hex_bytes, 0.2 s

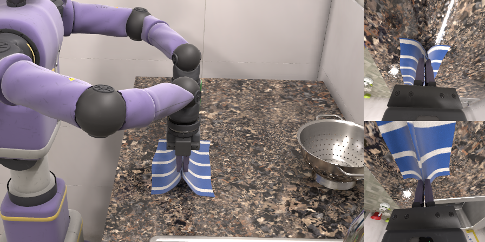R 16 606 845, 0 100 0, 100 0 -1, 2. L 21 606 1025, 0 100 0, 100 0 0, 2. Camera 671, 1 50 86, 100 -2 0

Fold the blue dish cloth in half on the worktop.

7FF77574D800800800ED180077C748800800800FFF
